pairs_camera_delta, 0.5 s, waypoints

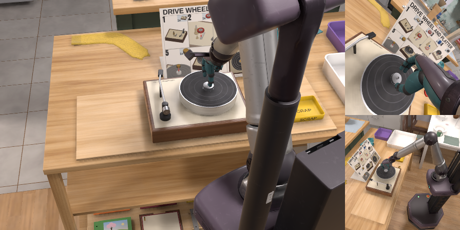R 128 -130 1502, 0 73 69, -12 -68 72, 41, tips 15 19 124, 24 75 125, 6 74 125, -10 40 66, -21 39 59. Base. Camera 1112, 0 -72 -69

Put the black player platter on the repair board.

position x=+1 y=+20 z=+19 grip=+1 thumb thumb_x=+0 thumb_y=+0 thumb_z=+0 index index_x=+0 index_y=+1 index_z=+0 middle middle_x=+0 middle_y=+0 middle_z=+0 ring ring_x=+0 ring_y=+0 ring_z=+0 little little_x=+0 little_y=+0 little_z=-1 | base forward=+0 left=+0 turn_left=+0.0
